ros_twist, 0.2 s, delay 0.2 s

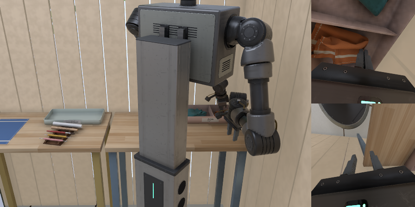R 265 -153 887, 15 9 -98, 52 84 15, 40. L 613 64 831, 34 4 -94, 75 60 29, 2. Base. Camera -948 -600 1600, 73 55 -40, 60 -80 0

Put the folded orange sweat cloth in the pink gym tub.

right_twist: {linear: {x: 0.000, y: 0.000, z: 0.000}, angular: {x: 0.00, y: 0.00, z: 0.00}}
right_gripper: {position: 0.040}
left_twist: {linear: {x: 0.024, y: 0.024, z: -0.006}, angular: {x: 0.13, y: -0.13, z: 0.05}}
left_gripper: {position: 0.000}
cmd_vel: {linear: {x: 0.000, y: 0.000}, angular: {z: 0.00}}
